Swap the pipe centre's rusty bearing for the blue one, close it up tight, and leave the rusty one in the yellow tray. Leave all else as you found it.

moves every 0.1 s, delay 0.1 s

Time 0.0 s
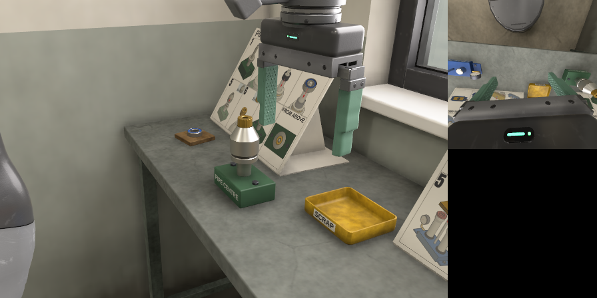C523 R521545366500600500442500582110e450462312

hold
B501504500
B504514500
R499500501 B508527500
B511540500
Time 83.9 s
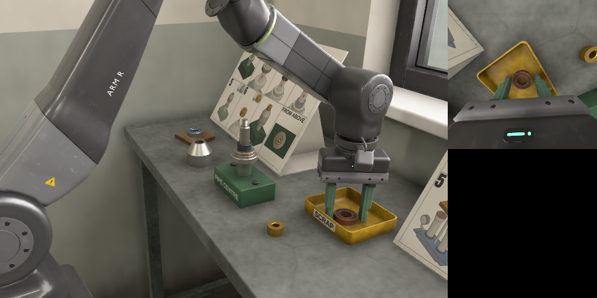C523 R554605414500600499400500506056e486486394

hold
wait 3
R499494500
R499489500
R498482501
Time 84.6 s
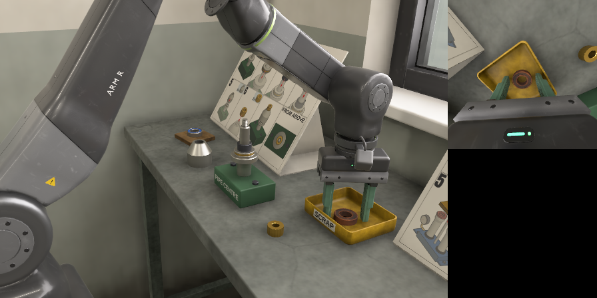C523 R554603414500600499400500506056e486486394

R497478502
R496473503
R494469504
R491465508
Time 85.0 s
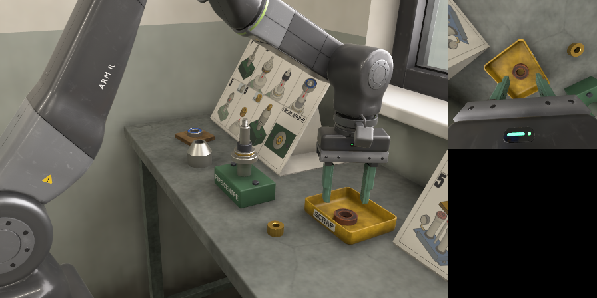C523 R552592415500600500400500506056e479481391

R489462513
R485460518
R481460522500500500508
R477462525
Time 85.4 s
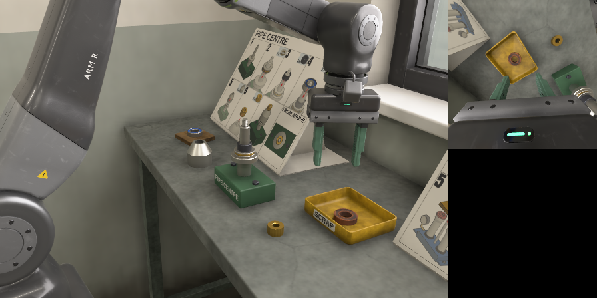C523 R546575423500600499400500506056e470475390

R475466528
R474470531
R472473533
R471476535
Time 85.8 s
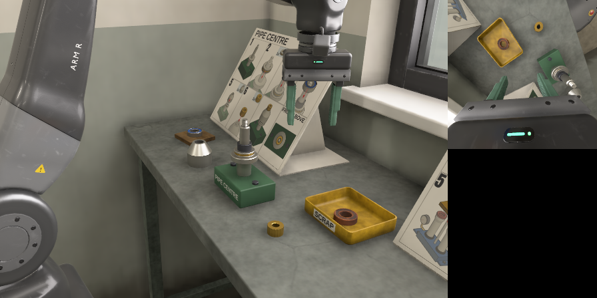C523 R537563434500600499400501506064e463473390

R471479536
R470483537
R469486538
R468489538
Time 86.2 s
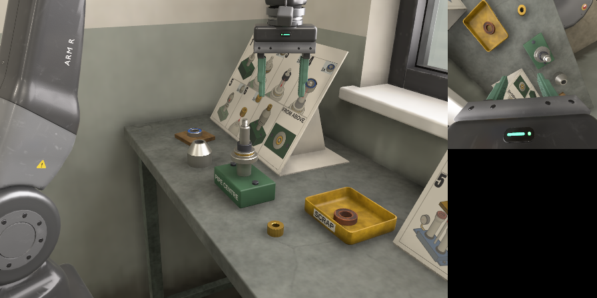C523 R525555450500600499400501506064e456472394

R468491538
R468494539
R469498539
R470501540
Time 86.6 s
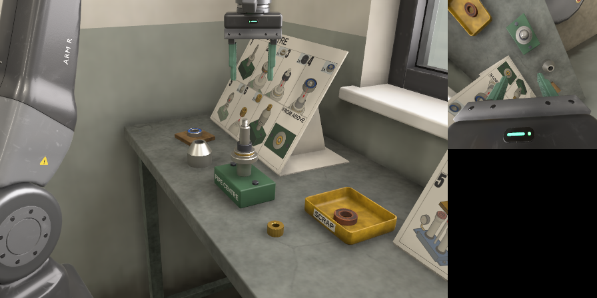C523 R510552470500600499400501506064e451473401

R470503541
R470506540
R470510538
R471515537
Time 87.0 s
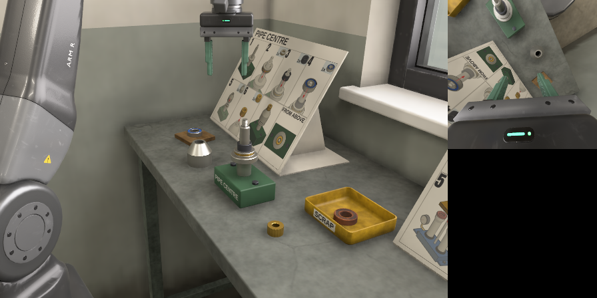C523 R498555487500600499400500506064e449477411

R472519537
R475524535
R477528533
R479532530
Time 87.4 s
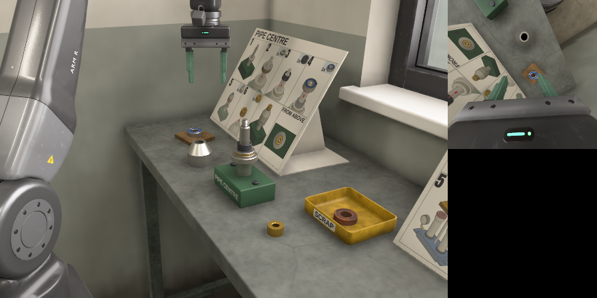C523 R488564501500600499400500506064e447482420

R481535526
R485537521
R489537517
R492534512
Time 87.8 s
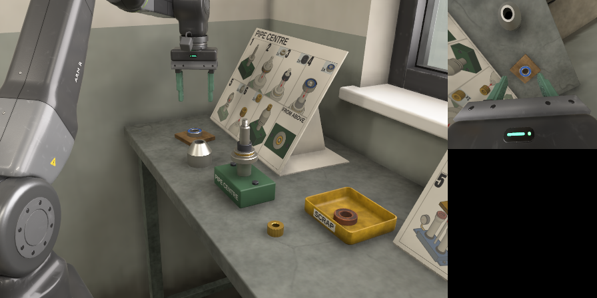C523 R481581513500600499400500506064e445492434

R495531509
R498527505
R499523503
R499518501
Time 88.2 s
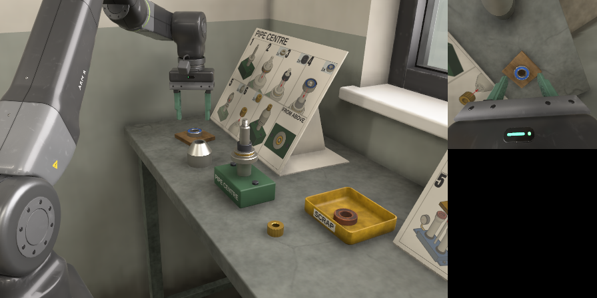C523 R480593516500600499400500506064e445497438

R500513501
R500507500
R500501499
hold
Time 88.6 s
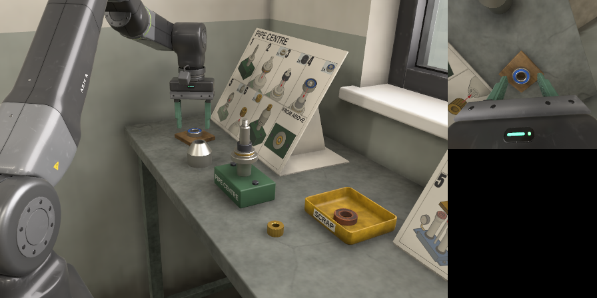C523 R479598517500600499400500506064e446500440

hold
hold
R500501499501500500491
R501503499
R501504499
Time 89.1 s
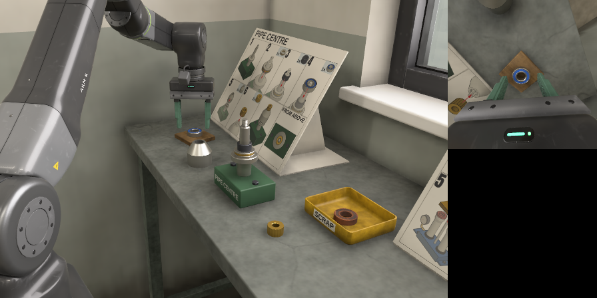C523 R479598517500600500400500506064e446499440

R501505499
R501506499
R502506498
R501505498
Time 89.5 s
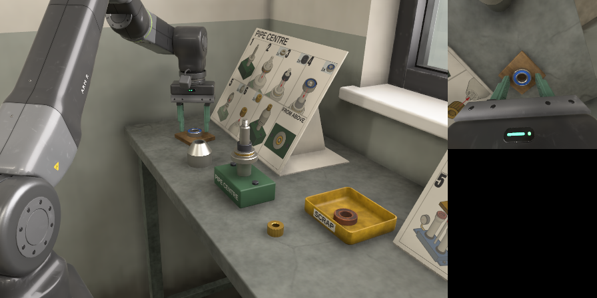C523 R480601517500600500400500506055e446501441

R500503498
R500502499
R500500499
hold
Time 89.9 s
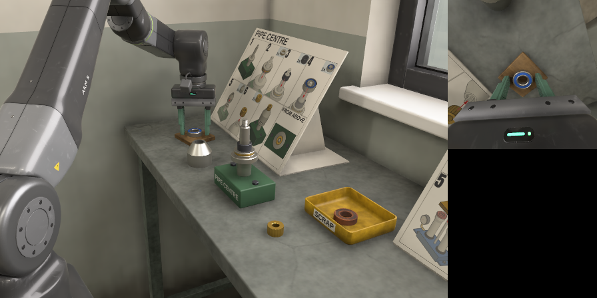C523 R480602517500600500400500506055e446501441

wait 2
R500499499500500500460
R500499499500500500460
R500499499500500500460
R500499498500500500460
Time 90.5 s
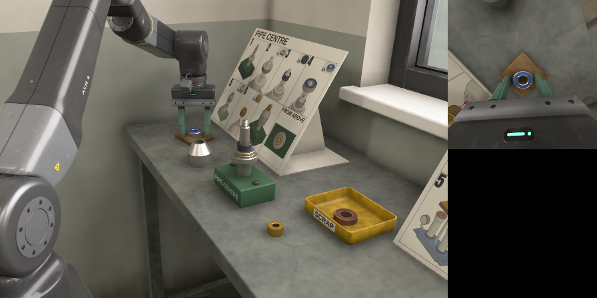C523 R480602517500600500400500506041e446501442

R500499498500500500490
R500499499500500500490
R499499499500500500490
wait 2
R500499499
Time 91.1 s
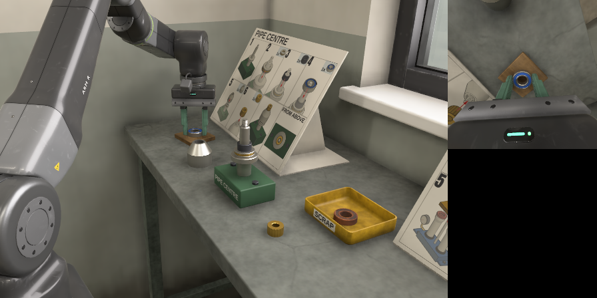C523 R480602517500600500400500506040e446501442

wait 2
R500494499
R501487498
R502480497
R502475496
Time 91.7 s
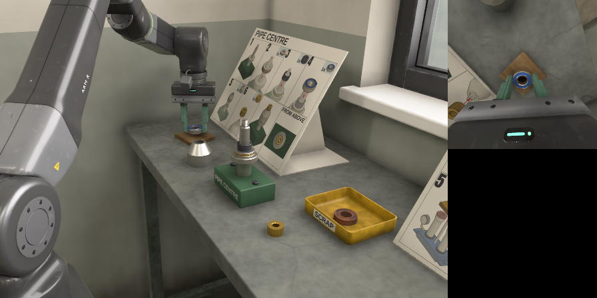C523 R481599517500600500400500506040e446500441

R503470493
R504466489
R507463484
R508462478
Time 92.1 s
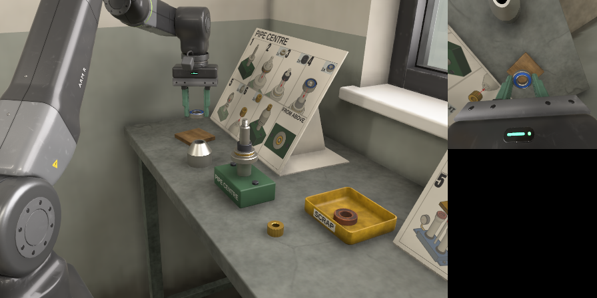C523 R483584513500600500400500506040e446493434

R510463474
R511465471
R511468468
R511470466
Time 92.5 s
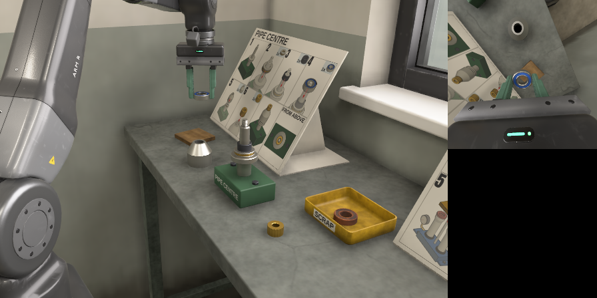C523 R486572503500600500400500506040e446486425

R513473464
R514475463
R516478461
R516480460
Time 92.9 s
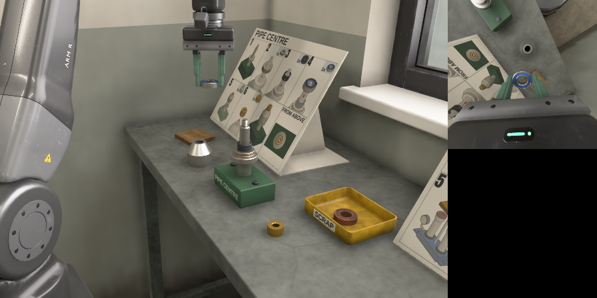C523 R492561488500600500400500506040e446477412

R516483459
R516485458
R516489458
R516493458
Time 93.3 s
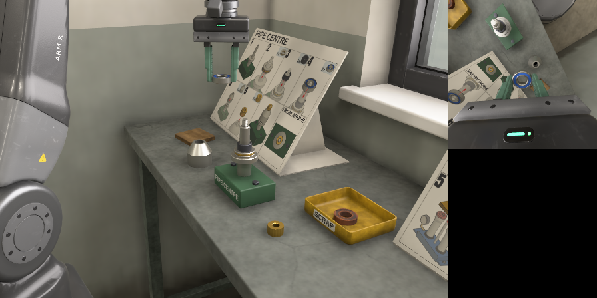C523 R499554470500600500400500506040e446471400

R516498458
R516503458
R514510462
R511515469
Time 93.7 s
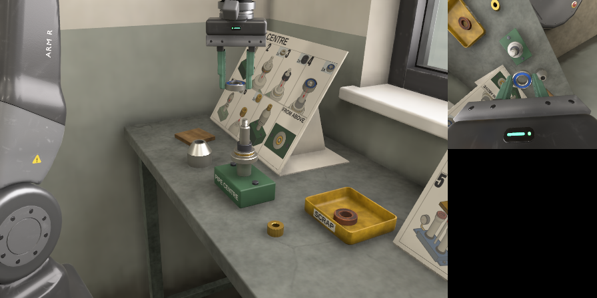C523 R505554453500600500400500506040e445468389

R508518478
R505517484
R503515490
R501511494
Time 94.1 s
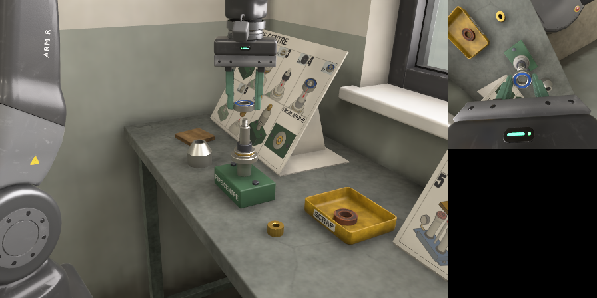C523 R508562444500600500400500506040e446467386

R501506497
hold
hold
R499499500
hold
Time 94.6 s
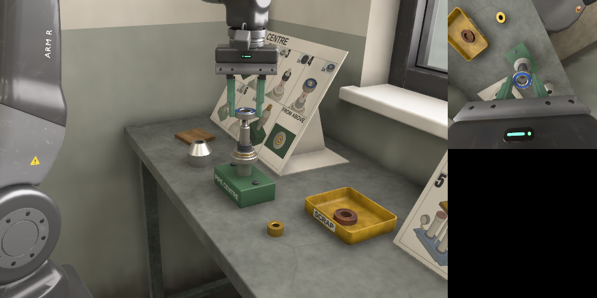C523 R509564443500600500400500506040e447467387

hold
R499501499
R499502499
R499503499
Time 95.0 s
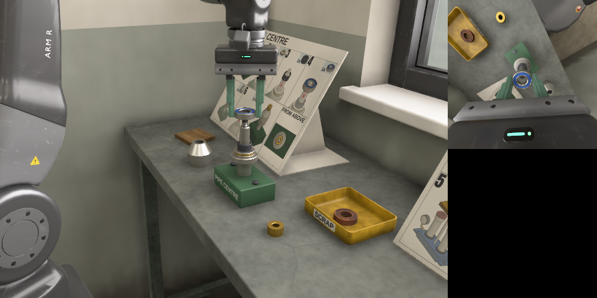C523 R509565443500600500400500506040e447467387

R500504499
R500505499
R500506499
R499506499
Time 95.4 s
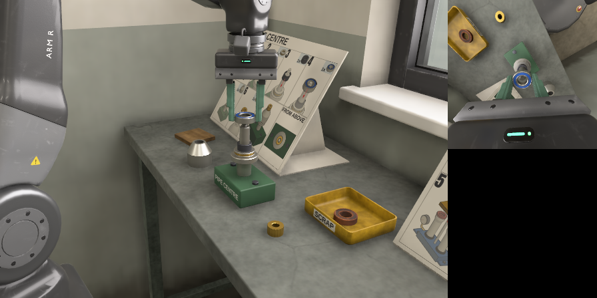C523 R509567443500600500400500506040e448468388

R499505500
R499505500
R500505499
R500504498
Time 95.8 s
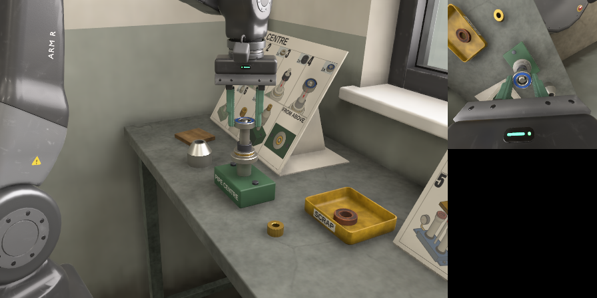C523 R509570443500600500400500506040e448468389

R500503499
hold
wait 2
R499500500
R499501500
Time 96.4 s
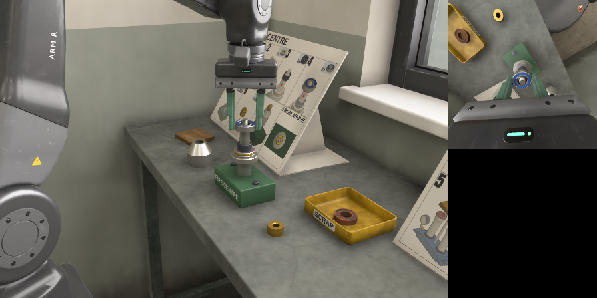C523 R509571443500600500400500506040e449468389

R499503499
R500505499
R500505499
R500505500
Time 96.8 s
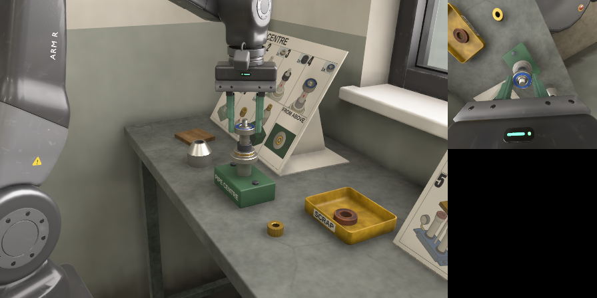C523 R509573443500600500400500506040e449468390

R499505500
R500506500
R500505499
R499505499
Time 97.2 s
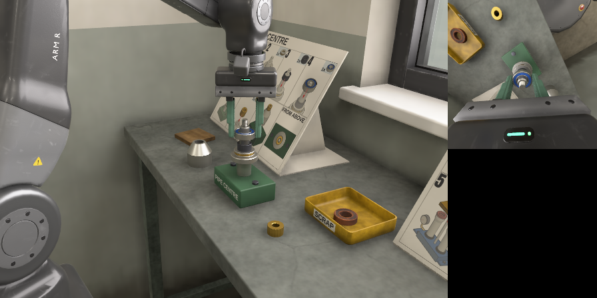C523 R509575443500600500400500506040e450469390

R499505500
R499505500
R500504499
R500503499
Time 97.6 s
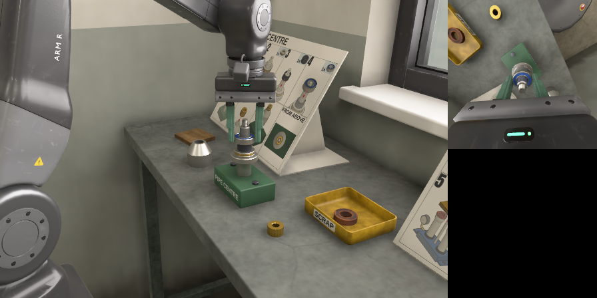C523 R509578443500600500400500506040e450469391

hold
hold
hold
R499501499500500500518
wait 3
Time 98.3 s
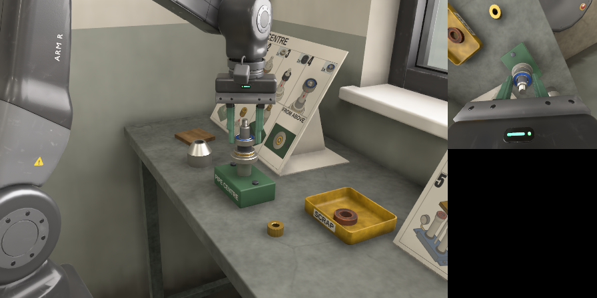C523 R509578443500600500400500506048e451469392

hold
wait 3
R499494500500500500520
R499488500
R499481501
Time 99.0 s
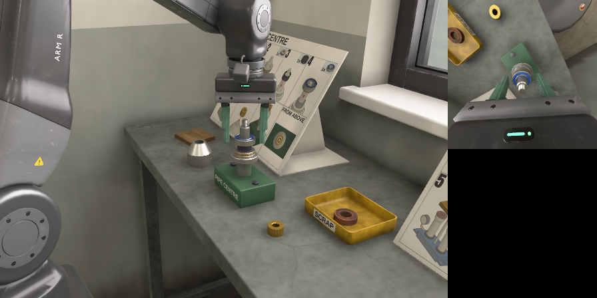C523 R509577443500600500400500506058e450469391

R498477502
R496472504
R494468508
R490469514
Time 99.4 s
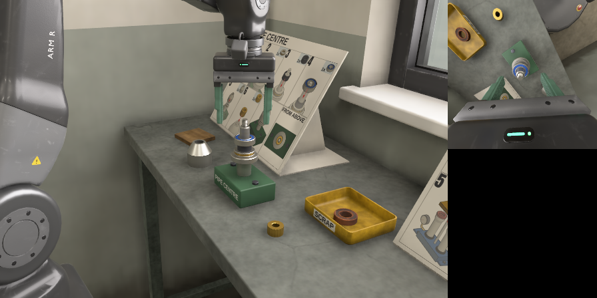C523 R508567445500600500400500506078e448468388

R485473519
R481481524
R478490528
R477503530
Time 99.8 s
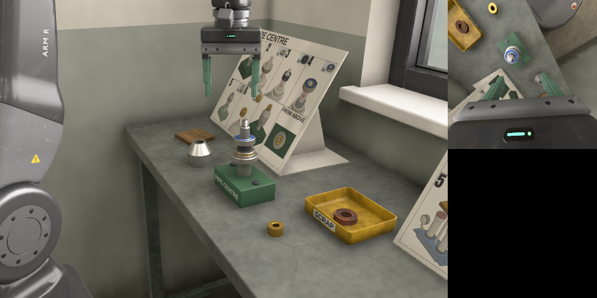C523 R501557454500600500400500506078e444467388

R478513530
R481520528
R483524525
R485528520
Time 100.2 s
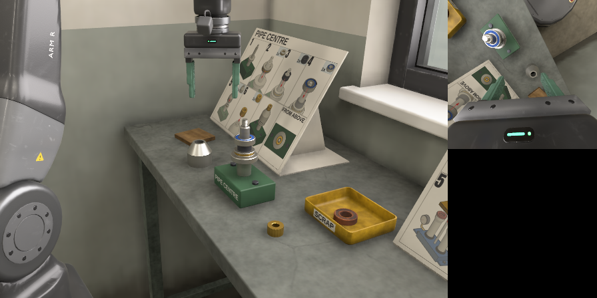C523 R493563467500600499400500506078e444469395

R487531516
R489534513
R490535511
R492536509
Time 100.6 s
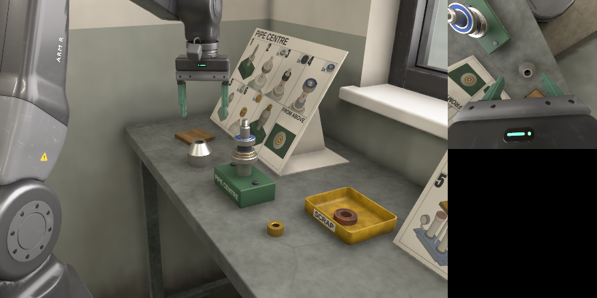C523 R487579475500600499400500506078e445474407

R494536507
R496535505
R496533503
R497529501
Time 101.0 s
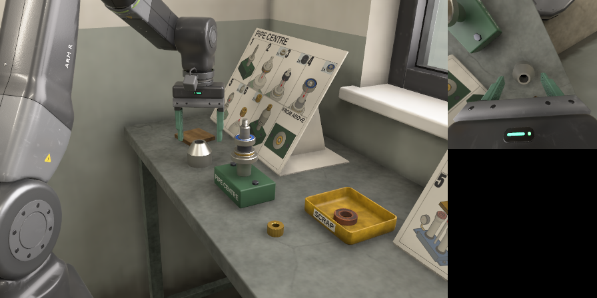C523 R485592477500600499400500506078e446478413

R498525500
R499518500
R500513499
R500506499
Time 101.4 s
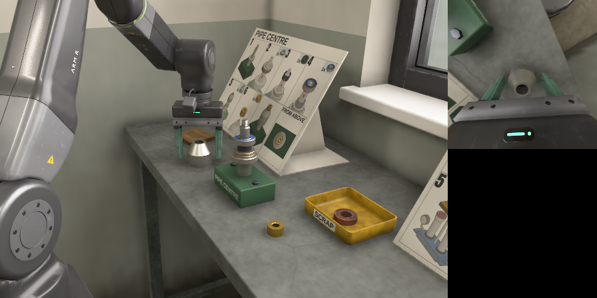C523 R485602478500600500400500506078e448482419

hold
hold
R500499499500500500460
R500499499500500500460
R500499498500500500460
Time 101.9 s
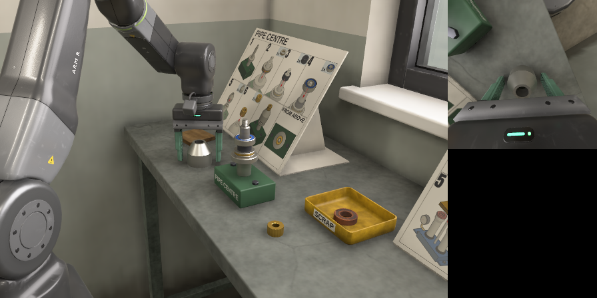C523 R485604478500600500400500506078e448483420

R500499498500500500460
R500499499500500500460
R500499499500500500490
R500499499500500500490
R500499499500500500490
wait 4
R500495499
R499490499
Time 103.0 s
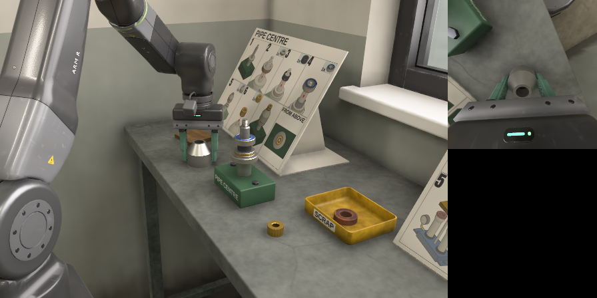C523 R485604478500600499400500506058e448483420

R499483498
R500478497501500500500
R502471497
R503468497
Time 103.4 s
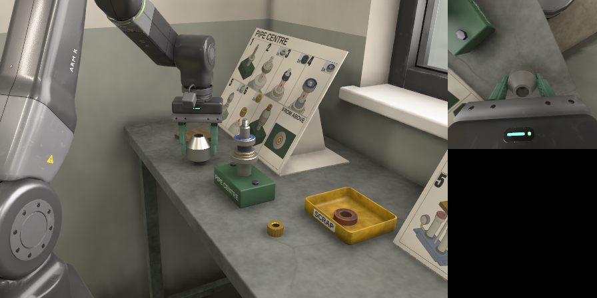C523 R485597477500600500400500506058e447479415

R503465496
R504464494
R505463492
R506463490
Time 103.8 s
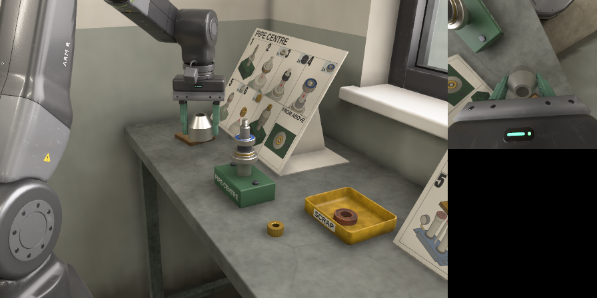C523 R486583476500600500400500506058e445475408

R508465488
R510466486
R511467484
R511468482
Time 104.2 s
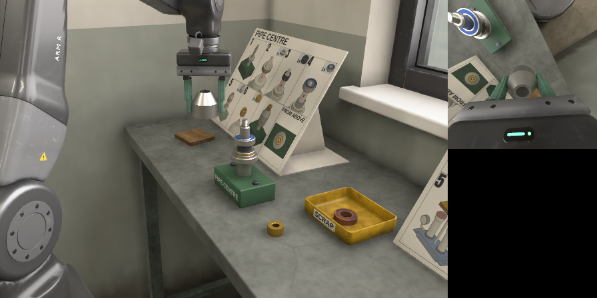C523 R489570472500600500400500506058e444472401

R512471480
R514474477
R516477475
R518480473
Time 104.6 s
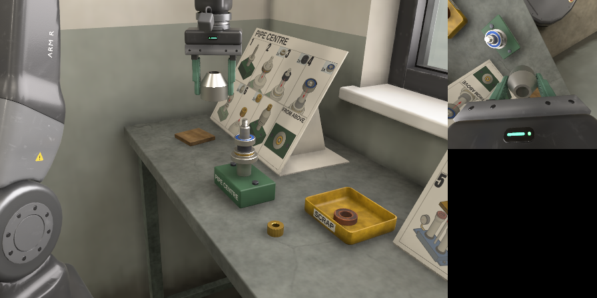C523 R496557462500600500400500506058e443468391

R519487471
R519495471
R518503473
R516508477
